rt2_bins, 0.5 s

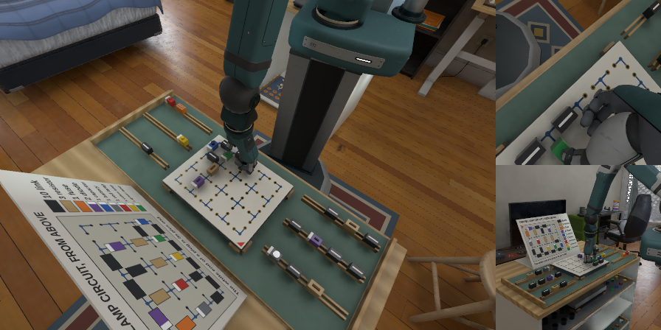R 438 -120 73, -10 -59 -80, 13 79 -60, 21, tips 15 38 124, 23 72 99, 5 75 105. Base. Camera 785 68 599, -53 -20 -83, -43 90 5

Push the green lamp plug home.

0 128 128 126 128 128 128 251 130 137 125 128 128 128 128 128 128 128 128 128
